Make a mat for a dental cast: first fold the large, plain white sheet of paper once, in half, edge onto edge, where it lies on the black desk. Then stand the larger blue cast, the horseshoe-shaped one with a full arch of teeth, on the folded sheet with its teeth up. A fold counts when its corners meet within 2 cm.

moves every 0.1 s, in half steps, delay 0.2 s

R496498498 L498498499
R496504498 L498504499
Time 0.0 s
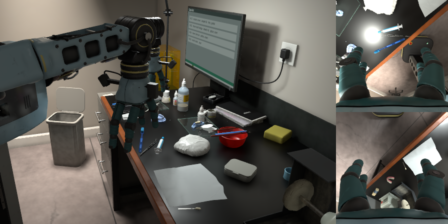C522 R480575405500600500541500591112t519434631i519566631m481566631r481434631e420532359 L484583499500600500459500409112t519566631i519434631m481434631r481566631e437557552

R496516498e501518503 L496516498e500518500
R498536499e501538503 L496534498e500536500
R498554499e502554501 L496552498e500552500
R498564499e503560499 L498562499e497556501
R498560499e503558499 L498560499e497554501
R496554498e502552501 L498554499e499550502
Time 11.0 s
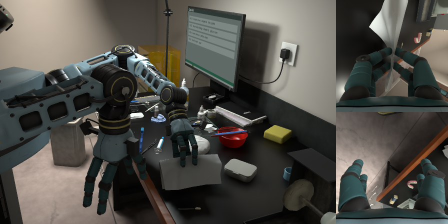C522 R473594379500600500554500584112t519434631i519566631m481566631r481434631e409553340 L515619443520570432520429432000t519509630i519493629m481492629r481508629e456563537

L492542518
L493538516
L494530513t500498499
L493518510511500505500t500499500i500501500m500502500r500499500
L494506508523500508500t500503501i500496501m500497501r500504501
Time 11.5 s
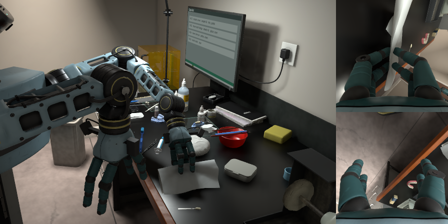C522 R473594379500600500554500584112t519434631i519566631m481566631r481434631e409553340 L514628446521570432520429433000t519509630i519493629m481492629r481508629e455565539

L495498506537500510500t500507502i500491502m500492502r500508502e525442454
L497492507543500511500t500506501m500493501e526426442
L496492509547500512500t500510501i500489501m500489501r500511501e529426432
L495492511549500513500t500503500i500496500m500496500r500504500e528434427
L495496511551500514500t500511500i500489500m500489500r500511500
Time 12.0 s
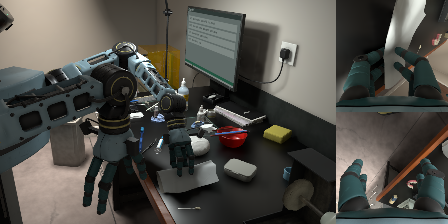C522 R473594379500600500554500584112t519434631i519566631m481566631r481434631e409553340 L513630448516581444523441423012t519514631i519487631m481486631r481513631e457559534

L495498511551500514500t500503500i500496500m500496500r500503500
L495500511551500514500t500513500i500486500m500486500r500514500
L494502513549500513500i500488500m500487500
L494490513545500512500m500490500
L492474514542500510500i500495500m500494500e512478440
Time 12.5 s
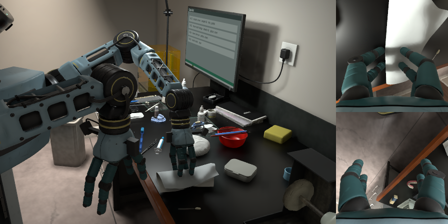C522 R473594379500600500554500584112t519434631i519566631m481566631r481434631e409553340 L512630452508596474527473408033t519525631i519476631m481476631r481524631e462547520

L490452522530500507500m500498500e502488477
L487436534518500504500t500503500i500497500m500497500r500504500e488490512
L484426545508510501500t500515500i500485500m500486500r500515500
L482424554504524502500t500526500i500474500m500474500r500526500
L483434552502536501500t500526500i500471500m500471500r500529500
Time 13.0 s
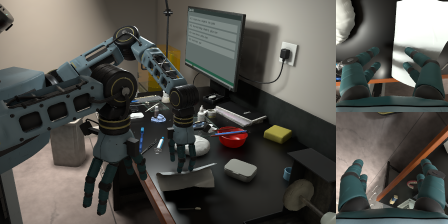C522 R473594379500600500554500584112t519434631i519566631m481566631r481434631e409553340 L511623457501600499528498404053t519535631i519465631m481465631r481535631e462542514

L485450544502546501500t500518499
L489468530502556501500t500509499r500511499
L493482516502568501500
L495492506502588501500t500502500
L497498501499608502500
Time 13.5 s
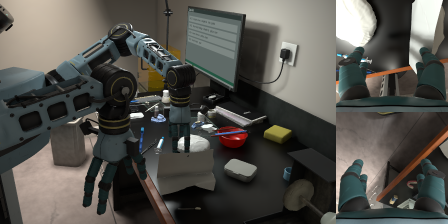C522 R473594379500600500554500584112t519434631i519566631m481566631r481434631e409553340 L508613465501600499505499400112t519564631i519435631m481435631r481565631e458542521

L497498501499622502500
L497498501500628500500
L497498501500620500500
L498498499500608500500
L498500499500584500500
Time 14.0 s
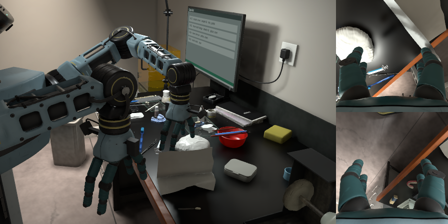C522 R473594379500600500554500584112t519434631i519566631m481566631r481434631e409553340 L508612466500600500438500422112t519566631i519434631m481434631r481566631e459545524

L498500499500564500500
L498498499500540500500
hold
hold
hold
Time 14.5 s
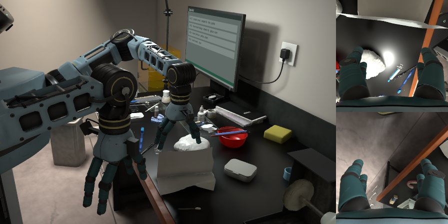C522 R473594379500600500554500584112t519434631i519566631m481566631r481434631e409553340 L508612466500600500405500470112t519566631i519434631m481434631r481566631e459547524

hold
hold
L501512483500504500500
L508526464500508500500
L514536449500510500500
L516538441501510498500
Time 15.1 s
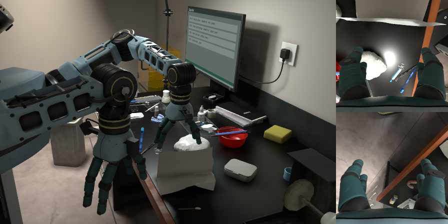C522 R473594379500600500554500584112t519434631i519566631m481566631r481434631e409553340 L508612465500600500404500472112t519566631i519434631m481434631r481566631e460547524

L515532437501508498500
L515528432
L512526435
L510526443
L507520461
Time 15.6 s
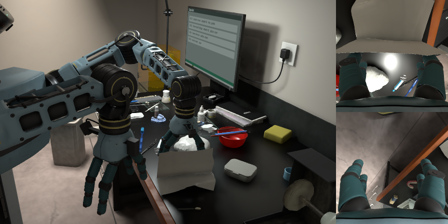C522 R473594379500600500554500584112t519434631i519566631m481566631r481434631e409553340 L512619454499600501403499478112t519566631i519434631m481434631r481566631e465547513

hold
hold
L497500497498500499500
hold
hold
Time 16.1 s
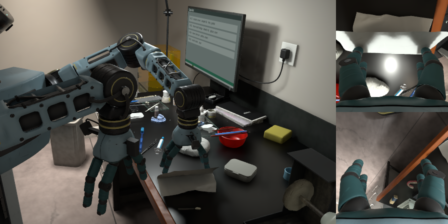C522 R473594379500600500554500584112t519434631i519566631m481566631r481434631e409553340 L513623447500600500403500478112t519566631i519434631m481434631r481566631e468548506

L501516487
L504532477
L505544474
L504546477
L500538485
L499530493
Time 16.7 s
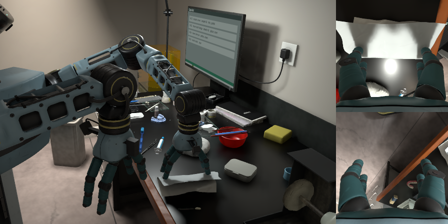C522 R473594379500600500554500584112t519434631i519566631m481566631r481434631e409553340 L514627444499600500403499478112t519566631i519434631m481434631r481566631e470549503

hold
L498510499
hold
hold
L497488503
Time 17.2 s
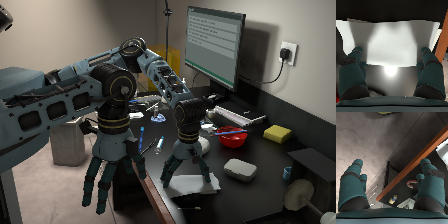C522 R473594379500600500554500584112t519434631i519566631m481566631r481434631e409553340 L514632442500600500403500478112t519566631i519434631m481434631r481566631e471551500

L496468509t500499500
L495448522m500501500
L490432537
L484428554500506500500
L482426569499514497500t500501500e472486573
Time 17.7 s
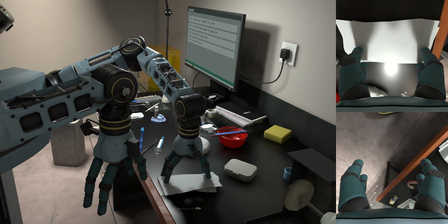C522 R473594379500600500554500584112t519434631i519566631m481566631r481434631e409553340 L514626445500600500403500478112t519565631i519434631m481434631r481566631e469549504

L479422585499522497500m500499500
L477422599500530496500t500494500i500506500m500506500r500494500
L472434615500534496500t500488500i500512500m500512500r500488500
L471452627502536496500t500489500i500512500r500489500
L471472636502536496500t500489500i500511500m500511500r500489500
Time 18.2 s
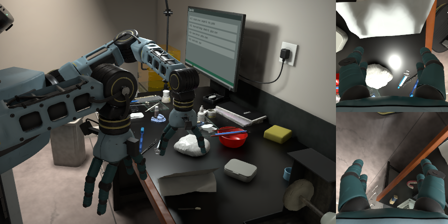C522 R473594379500600500554500584112t519434631i519566631m481566631r481434631e409553340 L511612460503600498401502490109t519562631i519437631m481437632r481563631e463546518

L472488641501534498500t500489500i500511500m500511500r500489500
L471496643501534498500t500489500i500511500m500511500r500489500
L469500642502536496500t500489500i500511500m500511500r500489500
L470502640502536496500t500489500i500511500m500510500r500489500
L471502638502536496500t500496500i500504500m500509500r500491500
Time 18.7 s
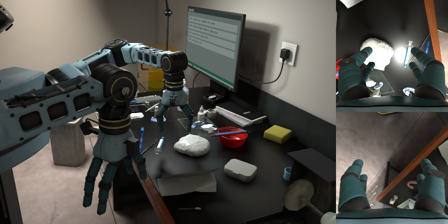C522 R473594379500600500554500584112t519434631i519566631m481566631r481434631e409553340 L505608490506600496402506516071t519543631i519456631m481456632r481544632e447563545

L471502638502534496500t500496500i500504500m500504500r500496500e448636527
L470502640503534497500t500499500i500501500m500500499r500500499e446614517
L468504644503534497500t500495499i500507499m500505499r500495499e443580514
L467502645503534497500t500499500i500503500m500502500r500498500e437546518
L466502647503534497500t500497500i500504500m500505500r500495500e434520521
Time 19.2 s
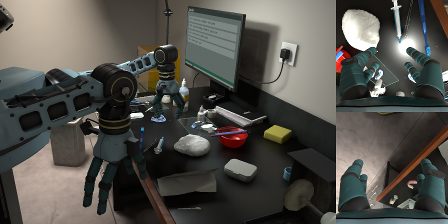C522 R473594379500600500554500584112t519434631i519566631m481566631r481434631e409553340 L501608514508599493408510538058t519536631i519462631m481463631r481537631e438586551

L467500645503534497500t500501500i500499500m500499500r500500501e439506519
L470498644503534497500i500499500m500499500r500501500e444496517
L472498639502532496500i500499500e452492514
L474498625502530496500e465490510
L478498602503524497500e477490507
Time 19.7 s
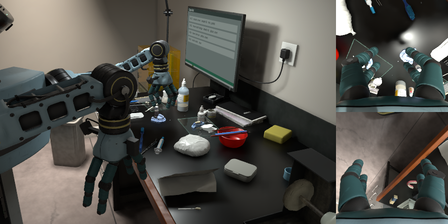C522 R473594379500600500554500584112t519434631i519566631m481566631r481434631e409553340 L495608545509599490421513560054t519535631i519465631m481465631r481535631e423592555

L483498567503516497500
hold
hold
hold
hold
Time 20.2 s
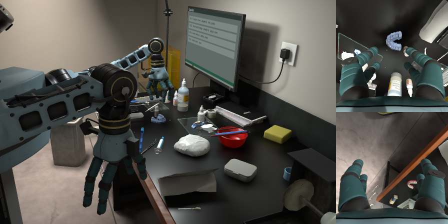C522 R473594379500600500554500584112t519434631i519566631m481566631r481434631e409553340 L492608558510599490428514568054t519535631i519465631m481465631r481535631e420591556

hold
L500516485
L501534468500498500500
L503550451500496500500
L503558444500494500500
L502558448
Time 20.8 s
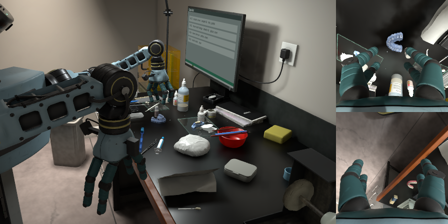C522 R473594379500600500554500584112t519434631i519566631m481566631r481434631e409553340 L492612556510599490428514568054t519535631i519465631m481465631r481535631e420592556

L502554457500496500500
L500546471
L499542482
L497538492e487504501
L498534495
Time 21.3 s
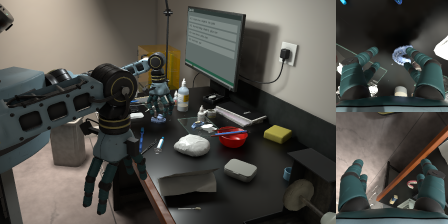C522 R473594379500600500554500584112t519434631i519566631m481566631r481434631e409553340 L493623548510599492426513566054t519535631i519465631m481465631r481535631e417595555

L498524486
L496512474
L497504463
L497500459
L497500457r500499500
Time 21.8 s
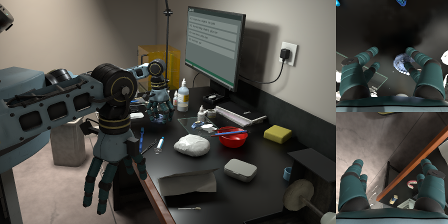C522 R473594379500600500554500584112t519434631i519566631m481566631r481434631e409553340 L493628545510599491426513566054t519535631i519465631m481465631r481536631e415596555

L498498460
L498484475
L495470491
L494460508
L493456521
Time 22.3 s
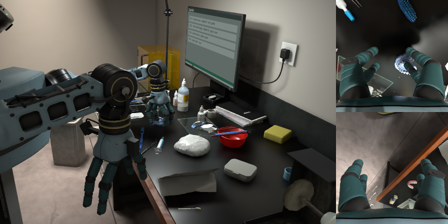C522 R473594379500600500554500584112t519434631i519566631m481566631r481434631e409553340 L493627538510599491426513566054t519535631i519465631m481465631r481535631e416596555

L492460538
L491464553
L491468559
L491474555e498490504
L493482539
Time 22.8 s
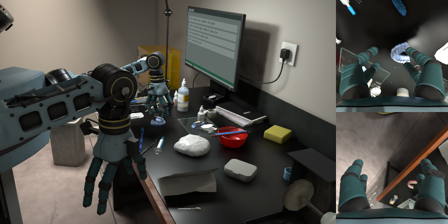C522 R473594379500600500554500584112t519434631i519566631m481566631r481434631e409553340 L492620544510599491426514566054t519535631i519465631m481465631r481535631e417596555

hold
L497494507
hold
hold
hold
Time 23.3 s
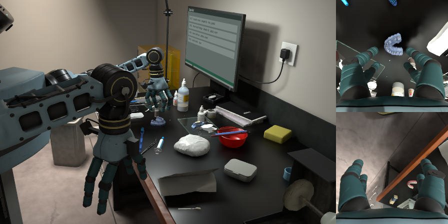C522 R473594379500600500554500584112t519434631i519566631m481566631r481434631e409554340 L491617550510599491426513566054t519535631i519465631m481465631r481535631e416594556

L495508498501492498500
L494518495501484498500
L490530493501476498500
L490534493498472499500
L490534493498476499500
L492532494498482499500
